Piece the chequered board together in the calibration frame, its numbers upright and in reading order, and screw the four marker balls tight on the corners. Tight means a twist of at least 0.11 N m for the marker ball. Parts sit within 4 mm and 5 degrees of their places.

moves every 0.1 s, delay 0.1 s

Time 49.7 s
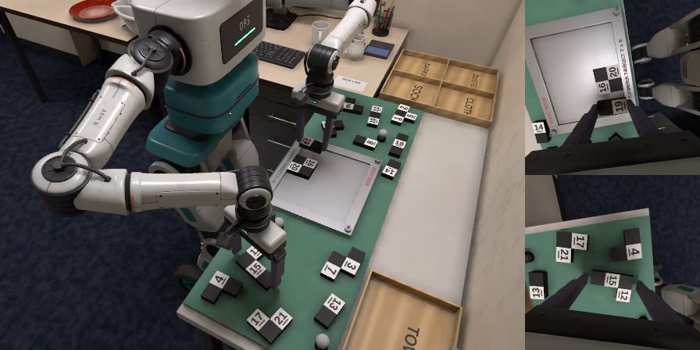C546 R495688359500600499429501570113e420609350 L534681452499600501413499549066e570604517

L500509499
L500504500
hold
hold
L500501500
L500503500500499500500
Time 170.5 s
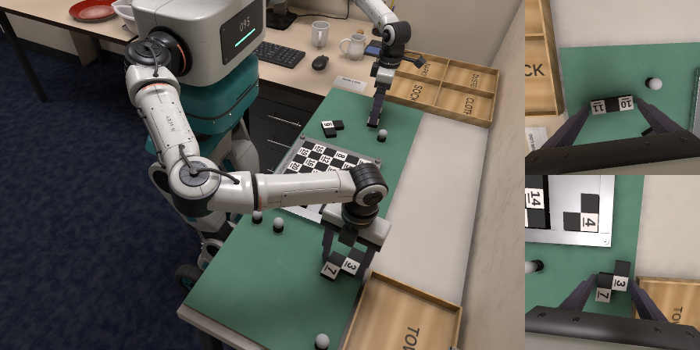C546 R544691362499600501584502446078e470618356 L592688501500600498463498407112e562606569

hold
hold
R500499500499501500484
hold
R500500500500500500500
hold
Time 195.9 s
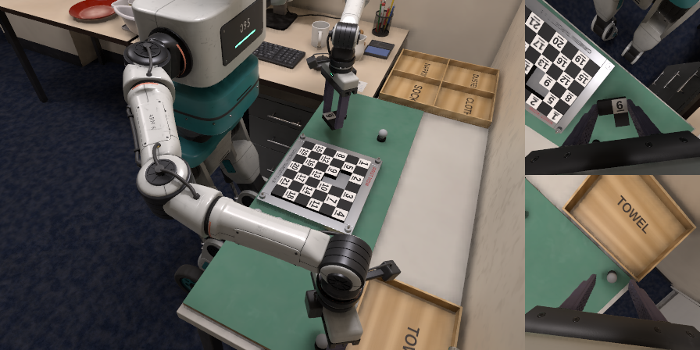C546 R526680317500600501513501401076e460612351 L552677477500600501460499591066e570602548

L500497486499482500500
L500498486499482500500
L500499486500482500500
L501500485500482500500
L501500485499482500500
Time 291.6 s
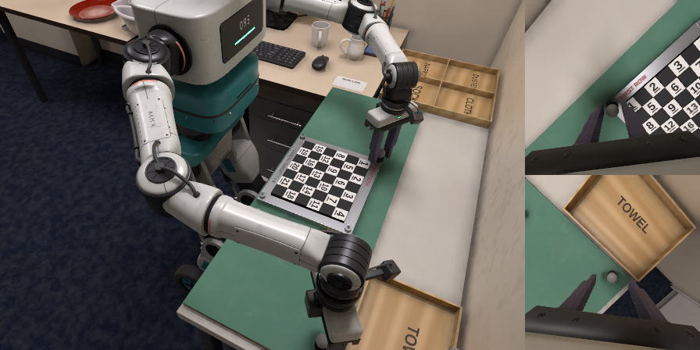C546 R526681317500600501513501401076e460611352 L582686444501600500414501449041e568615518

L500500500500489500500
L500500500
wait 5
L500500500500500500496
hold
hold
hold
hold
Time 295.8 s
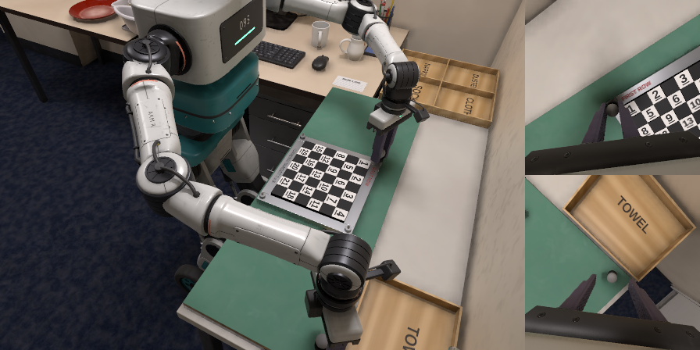C546 R526681317500600501513501401076e460611352 L582686445501600499420500441026e568616518

L500500500500538500500
L500500500500539500500
L500500500500539500500
L500500500500539500500
L500500500500539500500
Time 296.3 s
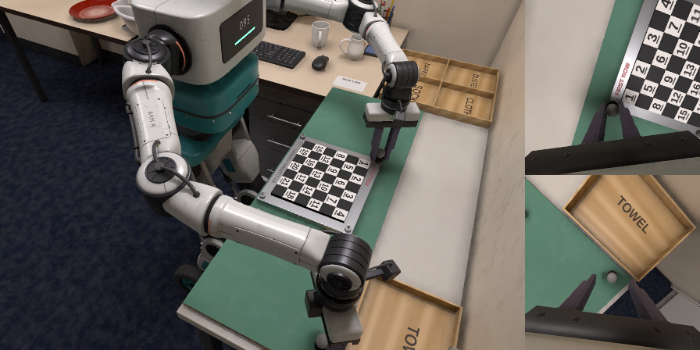C546 R526681317500600501513501401076e460611352 L582686445500600499401500515026e569614519

L500500500500539500500
L500500500500539500500
L500500500500539500500
L500500500500539500500
L500500500500539500500
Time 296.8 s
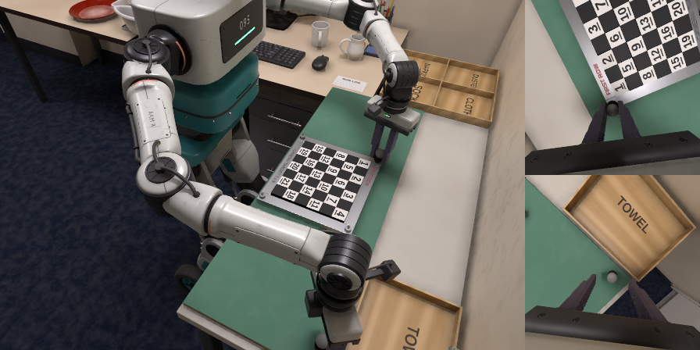C546 R526681317500600501513501401076e460611352 L582686444499600499438500579026e569613519

L500500500500539500500
L500500500500539500500
L500500500500539500500
L500500500500538500500
L500500500500538500500
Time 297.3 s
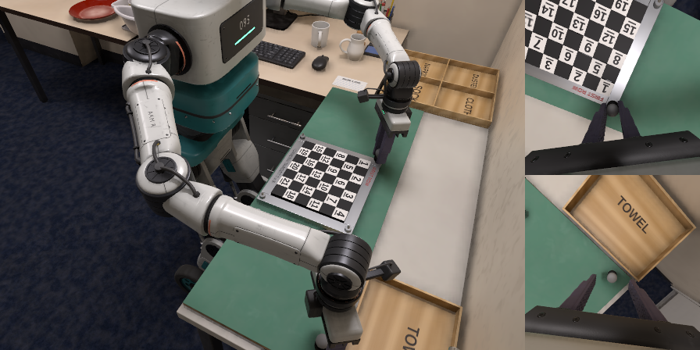C546 R526681317500600501513501401076e460611352 L582686444499600500501500600026e569612519

L500500500500539500500
L500500500500539500500
L500500500500539499500
L500500500500530499500
L500500500500514500500
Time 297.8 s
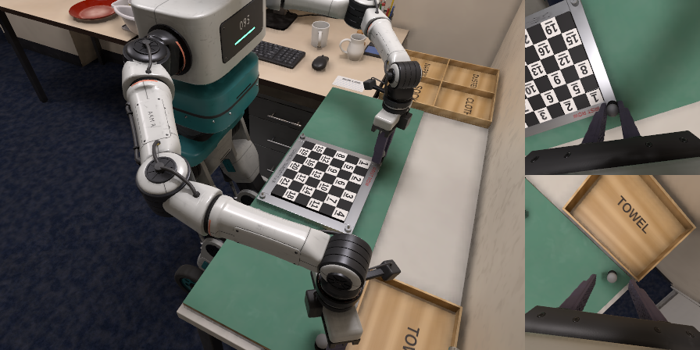C546 R526681317500600501513501401076e460611352 L582686444499600500572500569026e569611518

L500500500500504500500
hold
hold
L500500500500500500515
hold
hold
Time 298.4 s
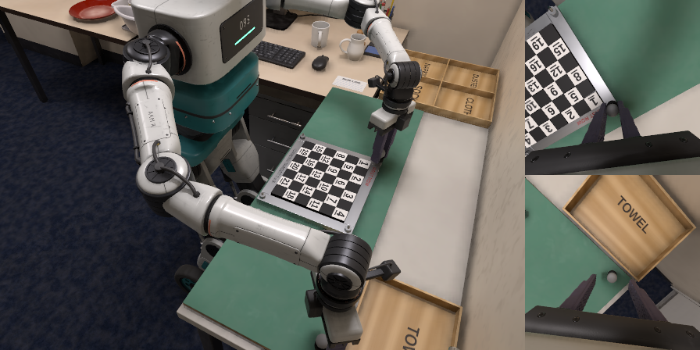C546 R526681317500600501513501401076e460611352 L582686444499600500577500564026e569611518

hold
hold
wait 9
L500500500500493500500
L500500500500481500500
L500500500500472500500
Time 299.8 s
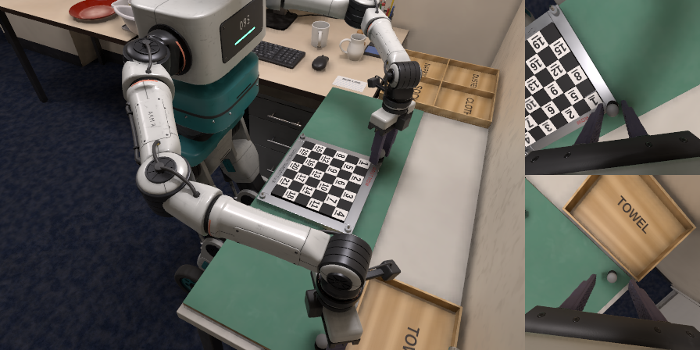C546 R526681317500600501513501401076e460611352 L582686444499600500574500567041e569611518

L500500500500470500500
L500500500500470500500
L500500500500470500500
L500500500500470500500
L500501500500470500500
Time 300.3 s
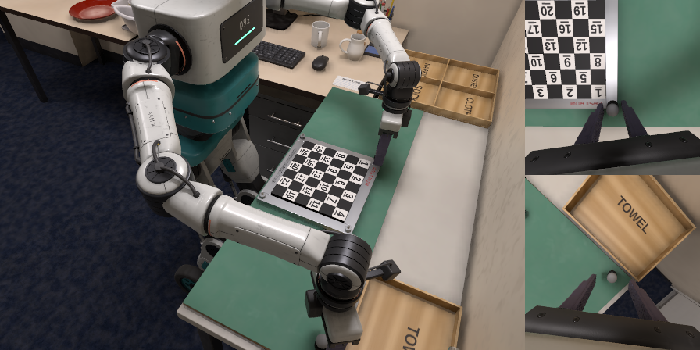C546 R526681317500600501513501401076e460611352 L582686444499600500528500596041e569612519

L500501500500470500500
L500500500500470500500
L500499500500470500500
L500500500500470500500
L500500500500470500500
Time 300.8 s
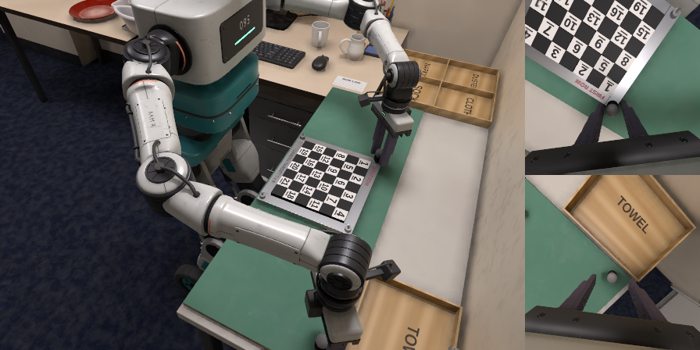C546 R526681317500600501513501401076e460611352 L582686444499600500465500594041e569613519

L500500500500470500500
L500500500500470500500
L500500500500470500500
L500500500500470500500
L499500500500470500500
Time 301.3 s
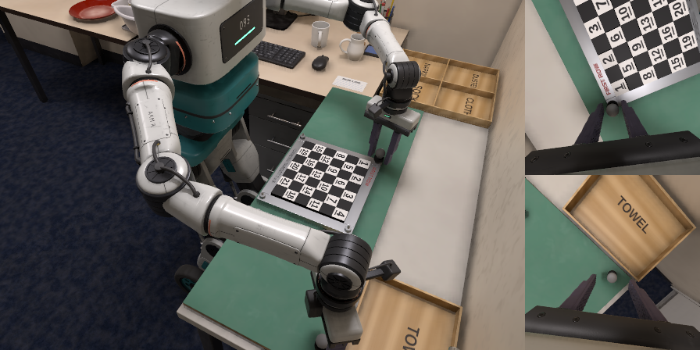C546 R526681317500600501513501401076e460611352 L582686444499600500419500559041e569613519

L500500500500469499500
L500500499500470499500
L500500499499470500500
L500500500499470500500
L501500501500470500500
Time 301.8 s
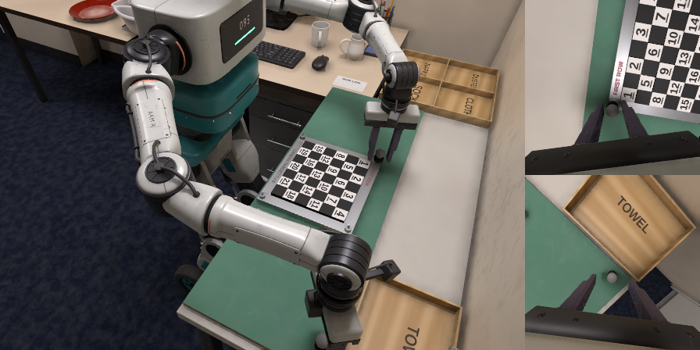C546 R526681317500600501513501401076e460611352 L582686444500600499400500504041e569615519

L500500501500470500500
L500500500500470500500
L500500500500470500500
L500500500500470500500
L500500500500477500500
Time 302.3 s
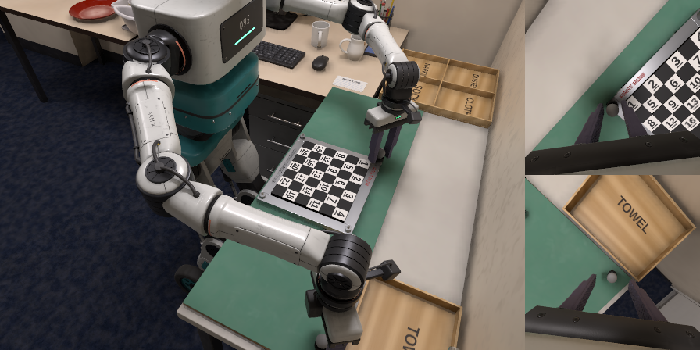C546 R526681317500600501513501401076e460611352 L582686445501600499414500449041e568616518

L500500500500489500500
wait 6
L500500500500500500496
hold
hold
hold
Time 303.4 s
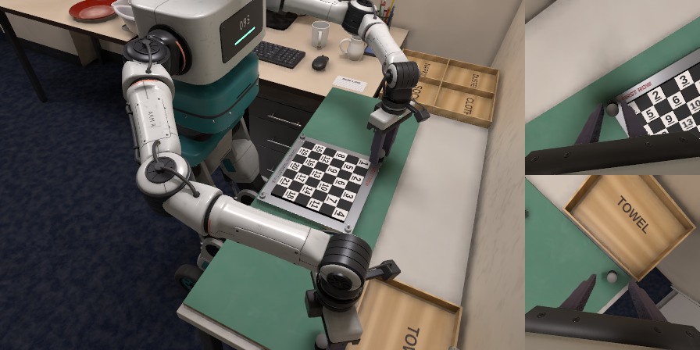C546 R526681317500600501513501401076e460611352 L582686445501600500423500436041e568616518

hold
L500500500500500500496
hold
L500500500500500500496
hold
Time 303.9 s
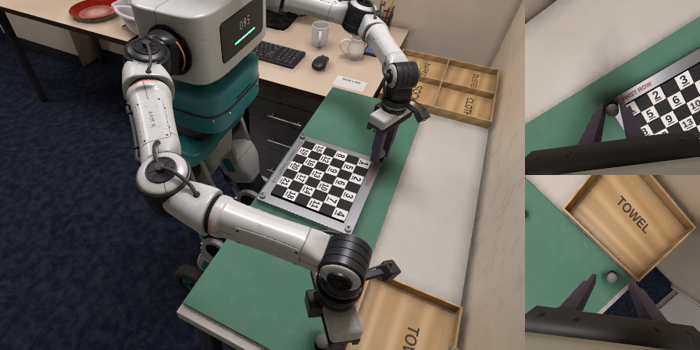C546 R526681317500600501513501401076e460611352 L582686445501600500423500436033e568616518

L500500500500500500496
hold
L500500500500500500496
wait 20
L500500500500509500500
L500500500500525500500
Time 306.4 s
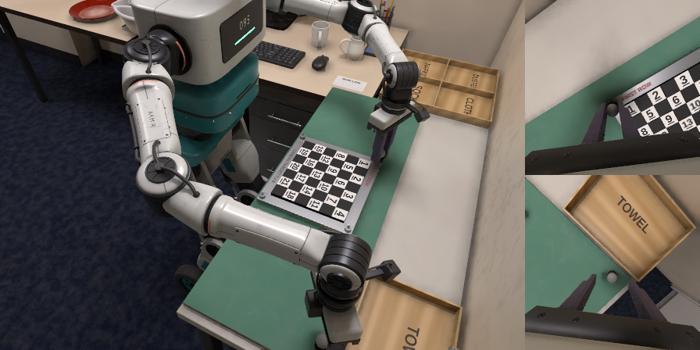C546 R526681317500600501513501401076e460611352 L582686445501600499422500438026e568616518

L500500500500535500500
L500500500500538500500
L500500500500539500500
L500500500500539500500
L500500500500539500500
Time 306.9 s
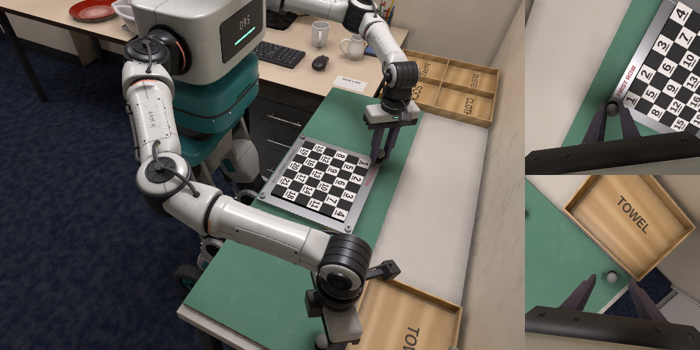C546 R526681317500600501513501401076e460611352 L582686445500600499400500500026e569614519

L500500500500540500500
L500500500500485500500
hold
hold
hold
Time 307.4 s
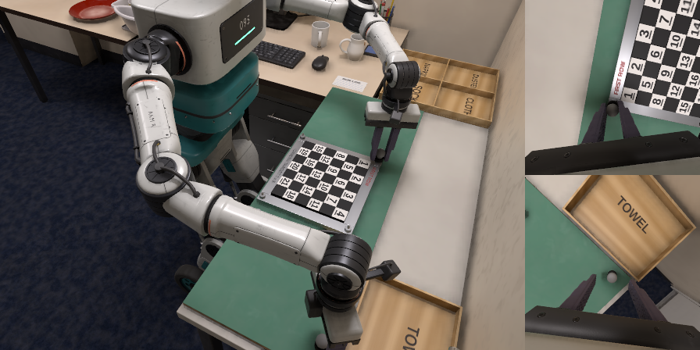C546 R526681317500600501513501401076e460611352 L582686445500600499400500509026e569614519

hold
L500500500500500500515
hold
hold
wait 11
L500500500500493500500
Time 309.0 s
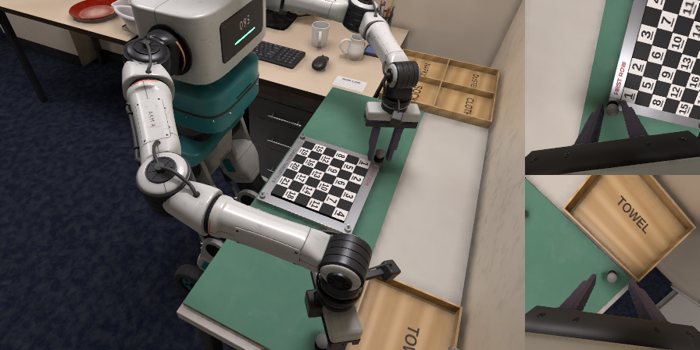C546 R526681317500600501513501401076e460611352 L582686445500600499400500509041e569614519

L500500500500481500500
L500500500500473500500
L500500500500470500500
L500500500500469500500
L500500500500470500500
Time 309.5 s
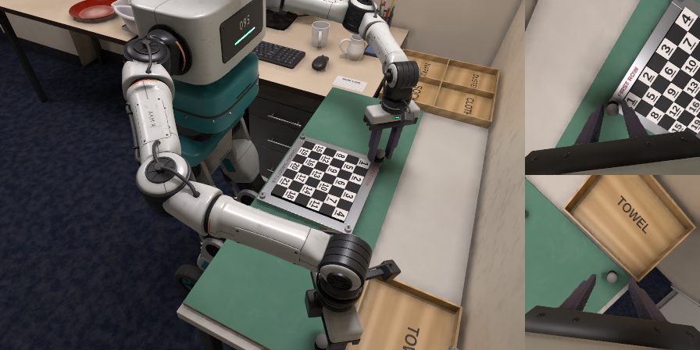C546 R526681317500600501513501401076e460611352 L582686445500600499404500473041e569615519

L500500500500470500500
L500500500500470500500
L500500500500470500500
L500500500500477500500
L500500500500489500500
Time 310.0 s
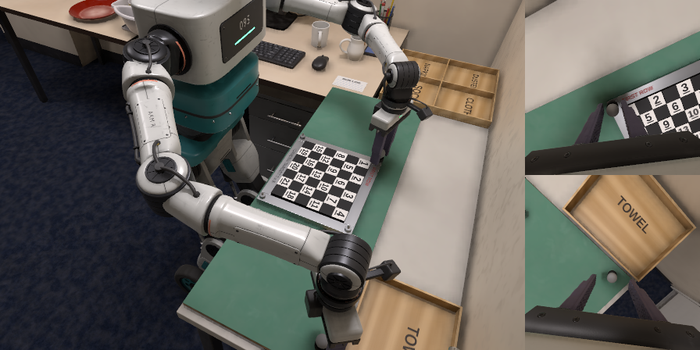C546 R526681317500600501513501401076e460611352 L582686445501600499438500422041e568617519

hold
hold
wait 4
L500500499500500500496
hold
L500500500
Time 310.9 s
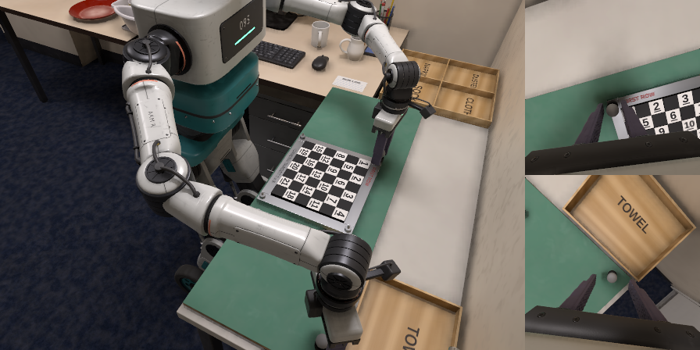C546 R526681317500600501513501401076e460611352 L582686444501600499442500418041e568617518

hold
L500500501500500500496
hold
L500500500500500500496
hold
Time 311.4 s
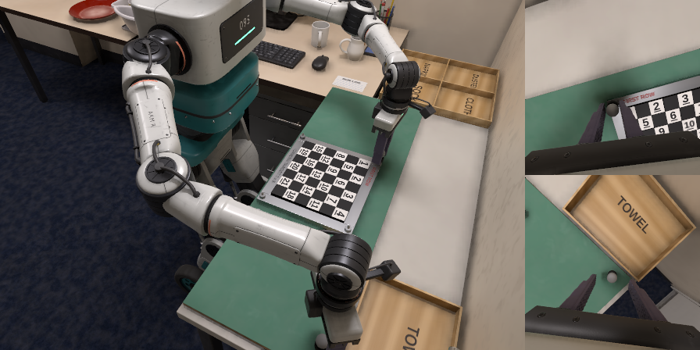C546 R526681317500600501513501401076e460611352 L582686445501600499442500418033e568617519

L500500500500500500496
hold
L500500500500500500496
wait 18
L500500500500502500500
L500500500500507500500
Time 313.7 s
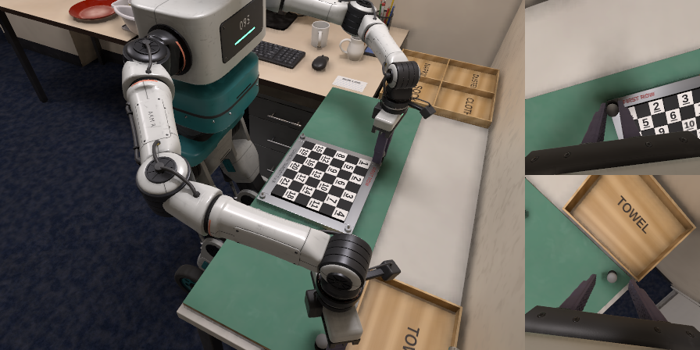C546 R526681317500600501513501401076e460611352 L582686445501600499441500419026e568617519

L500500500500510500500
L500500500500509500500
L500500500500507500500
L500500500500497500500
hold
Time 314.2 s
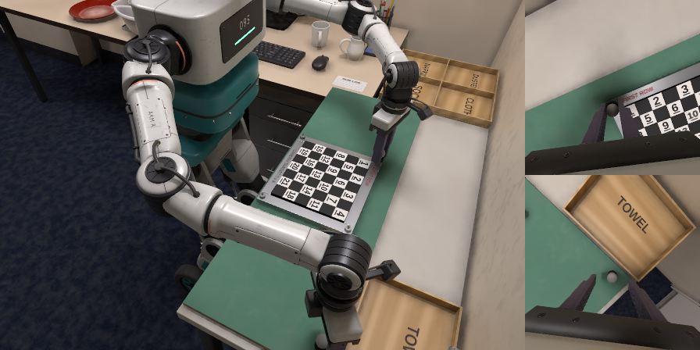C546 R526681317500600501513501401076e460611352 L582686445501600499434500425026e568616519

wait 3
L500500500500499500515
L500500500500499500514
hold
L500500500500500500500
hold
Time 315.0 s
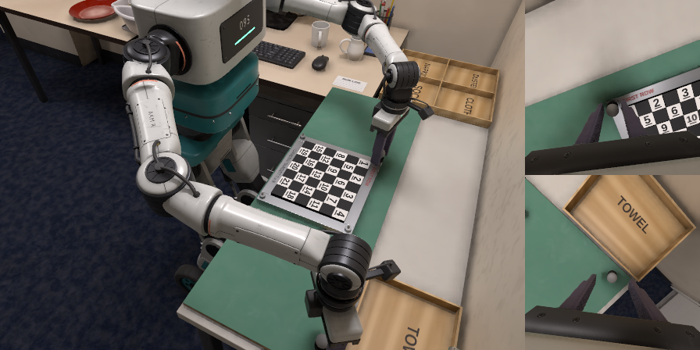C546 R526681317500600501513501401076e460611352 L582686445501600499435500424040e568616519

hold
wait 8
L500492500
L500483500
L500474500
L500467500
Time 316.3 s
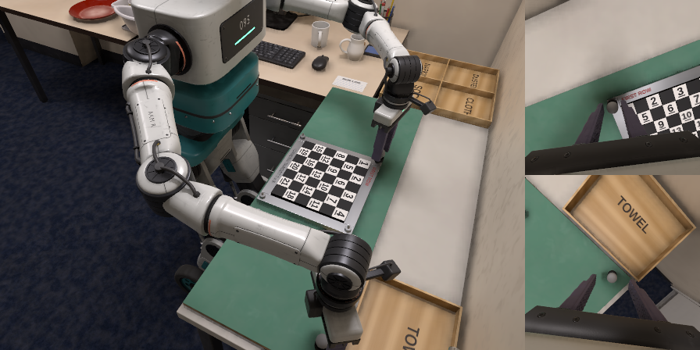C546 R526681317500600501513501401076e460611352 L582681445501600499435500424040e569615519

L500464501
L500466505
L501474516500502500500
L503483527500504500500
L503492534500504501500
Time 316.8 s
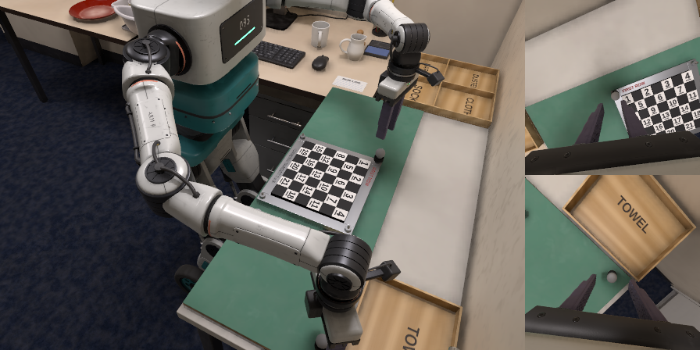C546 R526681317500600501513501401076e460611352 L582663451501600499433500426040e571606525

L503498536501505501500
L503500537501505501500
L503500537500505501500
L503500537500504500500
L502500536501504500500
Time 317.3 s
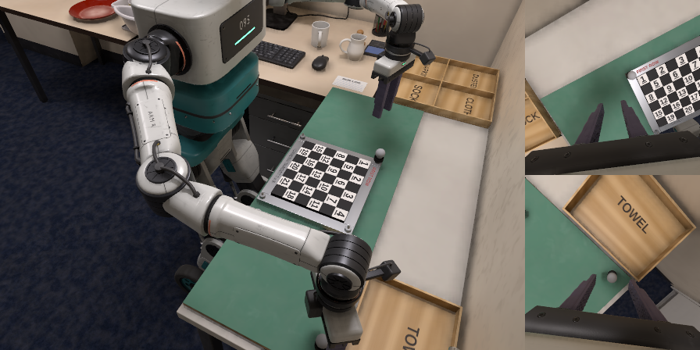C546 R526681317500600501513501401076e460611352 L584663472501600498427499432040e570607545

L502500536501505501500
L503500536501505501500
L503500536500505500500
L502500536500505500500
L502500536501504500500
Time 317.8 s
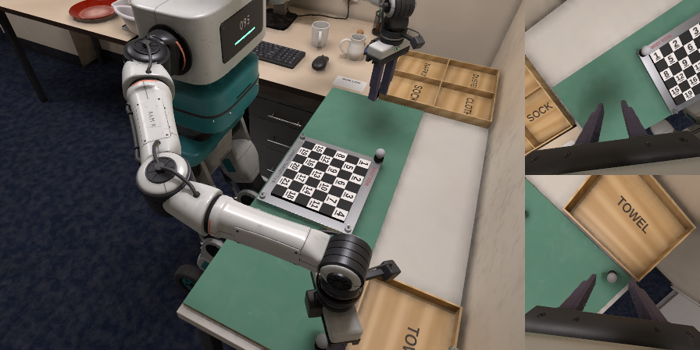C546 R526681317500600501513501401076e460611352 L585663490501600498421499439040e566606560

L503501535501504500500
L503501531500504501500
L502500526500503501500
L502499519501502500500
L501499513501502500500
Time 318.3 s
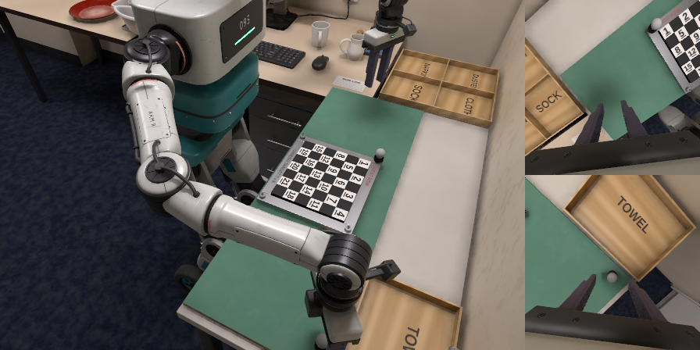C546 R526680317500600501513501401076e460611352 L586663507500600499417499444040e558605576

L501500507
hold
hold
hold
R500501500500500500464
R500504500
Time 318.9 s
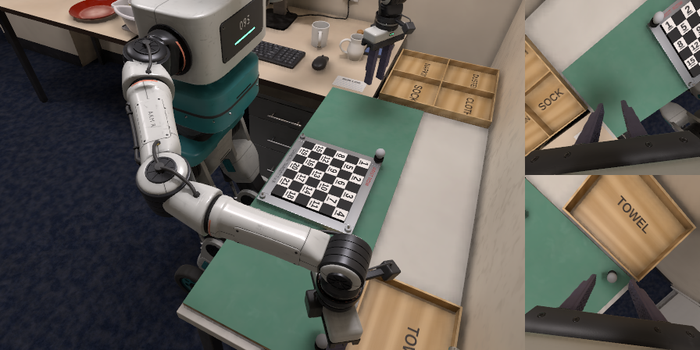C546 R526681317500600501513501401076e460611352 L586663509500600499416499445040e557605577

R500506501
R501506501
R501505501
R500505500
R500506500
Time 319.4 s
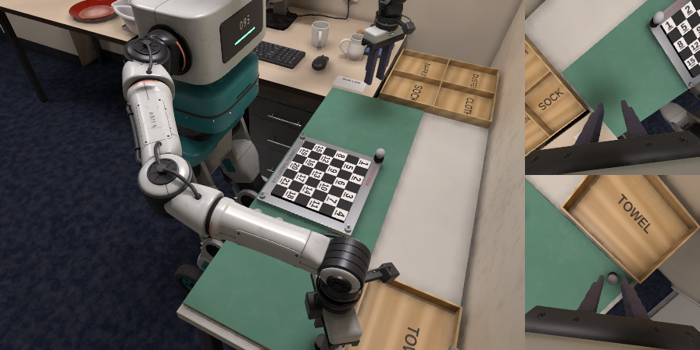C546 R526684317500600501513501401040e460613352 L587663509500600499416500445040e557605577

R500506500
R500505500
R500505500
R500505500
R500506500
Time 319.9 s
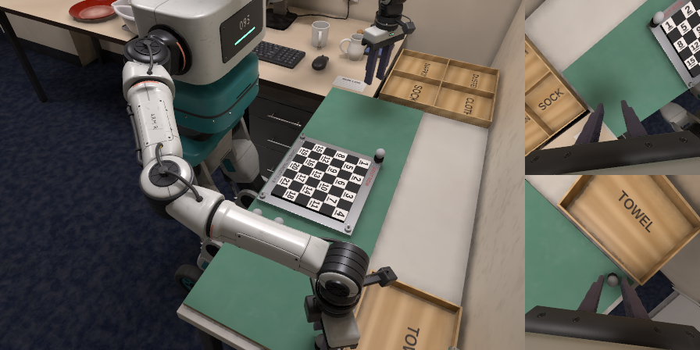C546 R526687317500600501513501401040e461614352 L587663509500600499416500445040e557605577

R500506500
R500505500
R500505501
R500506501
R500506500
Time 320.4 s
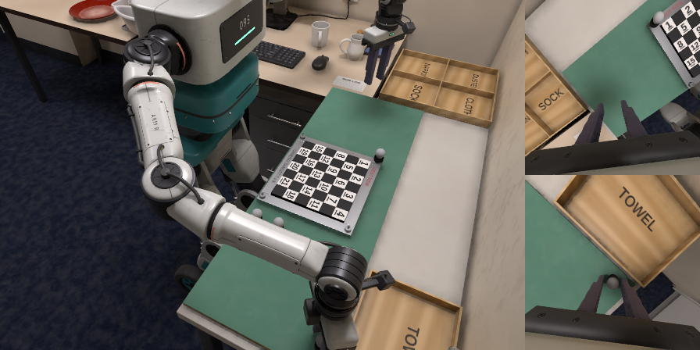C546 R526690318500600501513501401040e461615352 L587663509500600499416500445040e557605577

R500505499
R500504500
R500503500
hold
hold
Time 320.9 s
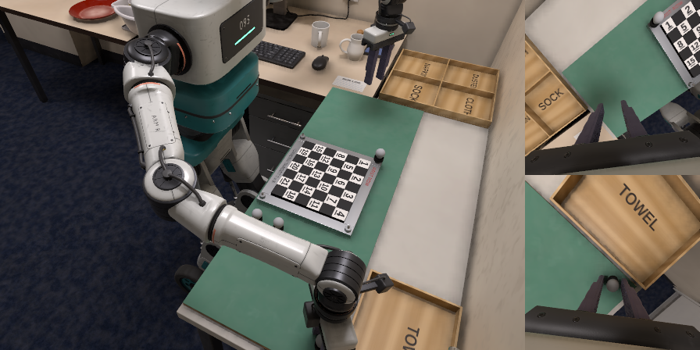C546 R526692317500600501513501401040e461616353 L587663509500600499416500445040e557605577

R500500500500500500481
hold
hold
hold
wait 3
R500495500
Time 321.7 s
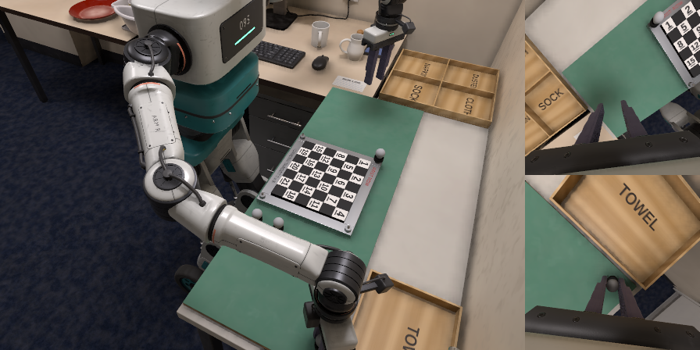C546 R526692317500600501513501401026e461616353 L587663509500600499416500445040e557605577

R500489500
R501481502
R503474507
R505475514
R508481522
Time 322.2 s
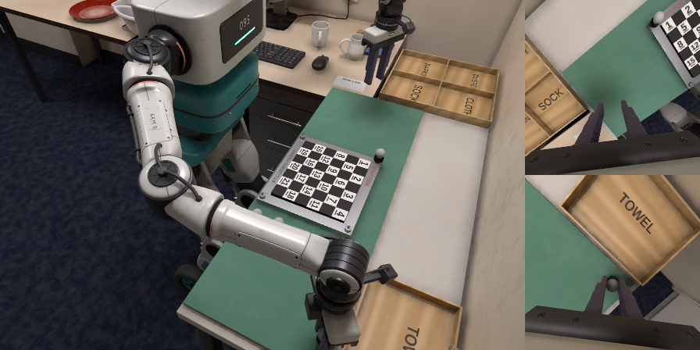C546 R527683320501600501513501401026e460612351 L587663509500600499416500445040e557605577

R509489528
R510493530
R511496531
R511498532
R511500532
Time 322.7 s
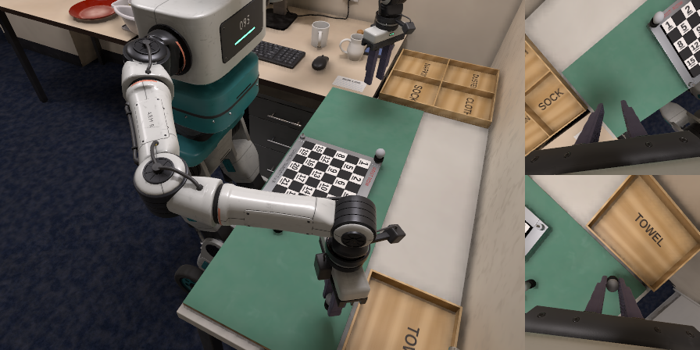C546 R532678334500600501513501401026e460612351 L587663509500600499416500445040e557605577

R511501532
R511501531
R511500531
R511500531
R511500531
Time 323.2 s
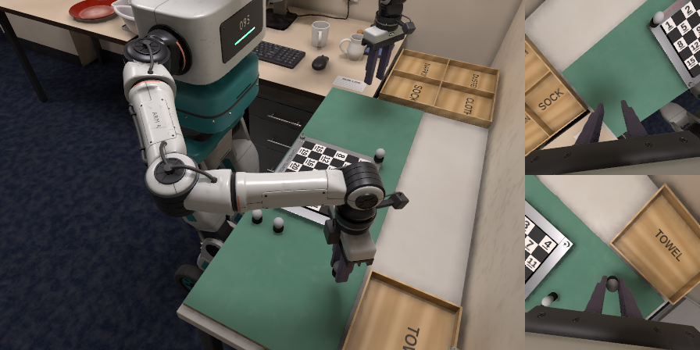C546 R538678351500600501513501401026e464613353 L587663509500600499416500445040e557605577

R511500531
R511500531
R511500531
R511501531
R511501532
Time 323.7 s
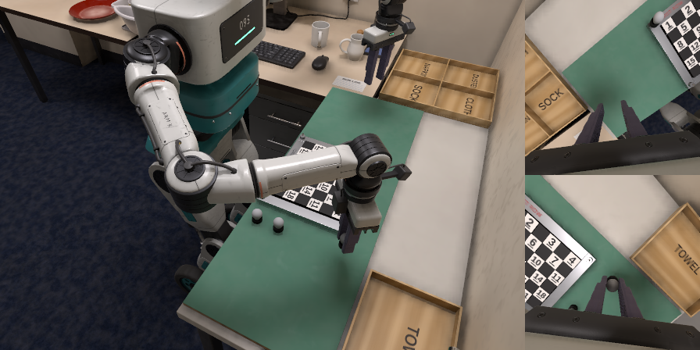C546 R544678370500600501513501401026e472615357 L587663509500600499416500445040e557605577

R511502531
R510505527
R508509521
R505510512
R502510505
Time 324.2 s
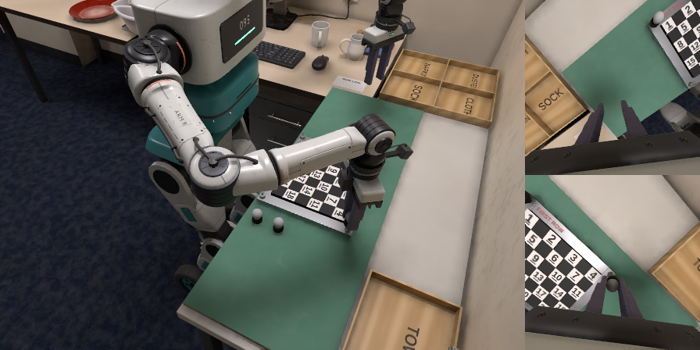C546 R549681385500600501513501401026e479617361 L587663509500600499416500445040e557605577

R501507500
R500503499
hold
R500500500
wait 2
R499501499
R499502499
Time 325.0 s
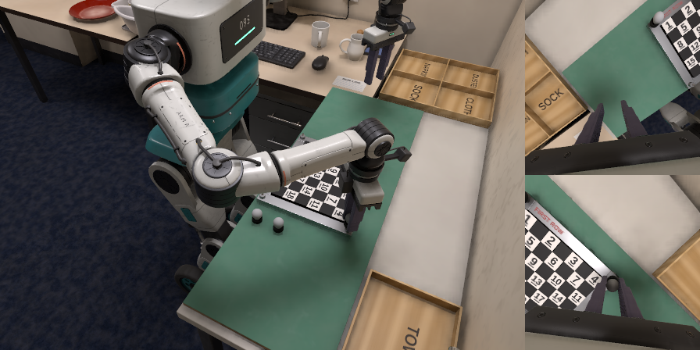C546 R550683385500600501513501401026e479618361 L587663509500600499416500445040e557605577

hold
R500501500
R500501500
R500502500
hold
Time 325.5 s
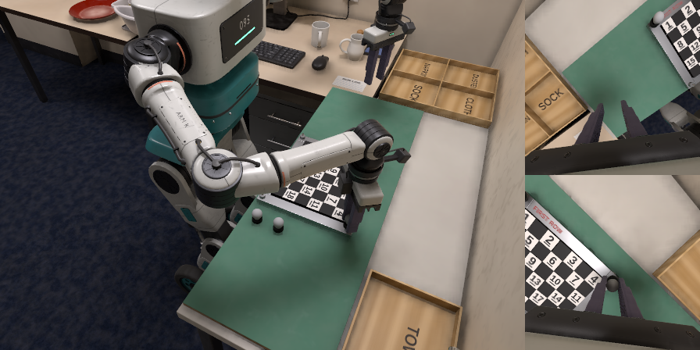C546 R549684385500600501513501401026e479619361 L587663509500600499416500445040e557605577

R500501500
R500501500
hold
R500501500
hold
